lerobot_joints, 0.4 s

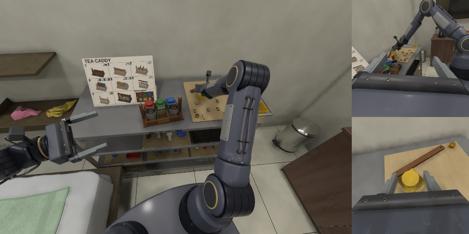R joints 17 42 -10 87 24 -14 147, 656 -483 100, 75 -35 -56, -42 -91 0, 62. L joints -2 7 -18 121 68 83 38, 364 96 329, 11 -99 -7, -98 -9 -20, 110. Torso joints 522. Base. Camera 43 -31 691, 58 -25 -77, -39 -92 0
{"right_j1.pos": 17.5, "right_j2.pos": 41.6, "right_j3.pos": -10.4, "right_j4.pos": 86.9, "right_j5.pos": 24.2, "right_j6.pos": -14.4, "right_j7.pos": 146.5, "right_grip.pos": 56, "left_j1.pos": -2.2, "left_j2.pos": 6.9, "left_j3.pos": -17.5, "left_j4.pos": 121.0, "left_j5.pos": 67.7, "left_j6.pos": 83.0, "left_j7.pos": 37.8, "left_grip.pos": 100, "t1.pos": 522.3, "forward.pos": 0.0, "left.pos": 0.0, "turn_left.pos": 0.0}

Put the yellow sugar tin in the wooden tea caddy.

{"right_j1.pos": 17.4, "right_j2.pos": 41.6, "right_j3.pos": -10.5, "right_j4.pos": 86.9, "right_j5.pos": 24.4, "right_j6.pos": -14.3, "right_j7.pos": 146.5, "right_grip.pos": 24, "left_j1.pos": -2.2, "left_j2.pos": 7.0, "left_j3.pos": -17.5, "left_j4.pos": 120.9, "left_j5.pos": 67.7, "left_j6.pos": 83.0, "left_j7.pos": 37.8, "left_grip.pos": 100, "t1.pos": 522.3, "forward.pos": 0.0, "left.pos": 0.0, "turn_left.pos": 0.0}
